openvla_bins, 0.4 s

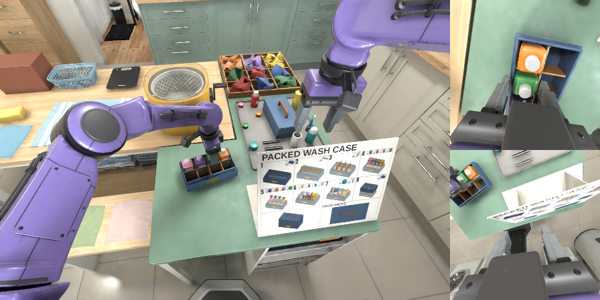R 198 -57 455, 0 62 79, 100 0 0, 56. L -53 22 784, 1 62 79, 35 74 -58, 52. Base. Head 0 52. Camera 706, 0 -62 -79

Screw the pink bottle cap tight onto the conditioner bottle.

128 128 128 128 128 128 153 128 116 113 128 128 128 142 128 128 128 128 128
